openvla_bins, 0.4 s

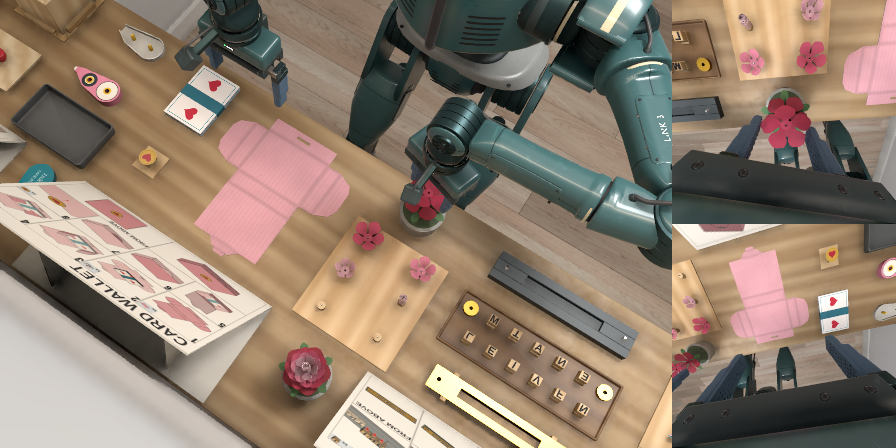R -134 -221 1012, -2 35 93, -83 -53 19, 110. L 155 -56 1074, -2 35 94, -62 -74 27, 60. Base. Camera 1120, 2 -35 -94

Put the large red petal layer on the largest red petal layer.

128 128 128 128 128 128 255 129 129 132 128 128 128 138 128 128 128
